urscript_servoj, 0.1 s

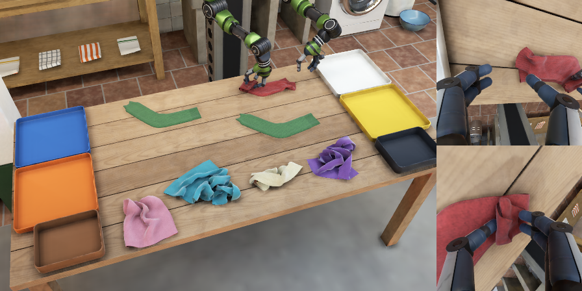R joints -16 4 83 6 -74 153, 444 -133 38, -32 -30 -90, -67 -60 44, 31, tips 0 -25 145, 12 23 147, -12 23 147. L joints 4 10 82 52 -95 88, 520 133 102, -1 -21 -98, -3 -98 21, 53, tips 0 35 146, 12 -35 146, -12 -35 147. Torso joints 757. Base. Camera 1883 -969 1393, -61 27 -74, 41 91 0
servoj([-0.2812, 0.0648, 1.4515, 0.1060, -1.2912, 2.6706]) # right
rq_move(193) # right
set_thumb([0.000, -0.025, 0.145]) # right
set_index([0.012, 0.023, 0.147]) # right
set_middle([-0.012, 0.023, 0.147]) # right
servoj([0.0640, 0.1673, 1.4309, 0.9116, -1.6656, 1.5308]) # left
rq_move(148) # left
set_thumb([0.000, 0.035, 0.146]) # left
set_index([0.012, -0.035, 0.146]) # left
set_middle([-0.012, -0.035, 0.147]) # left
set_torso([0.757])
set_base([0.000, 0.000, 0.0000])

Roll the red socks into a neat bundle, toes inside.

servoj([-0.2598, 0.0201, 1.5099, 0.1691, -1.2095, 2.6332]) # right
rq_move(175) # right
set_thumb([0.000, -0.029, 0.145]) # right
set_index([0.012, 0.028, 0.146]) # right
set_middle([-0.012, 0.027, 0.147]) # right
rq_move(147) # left
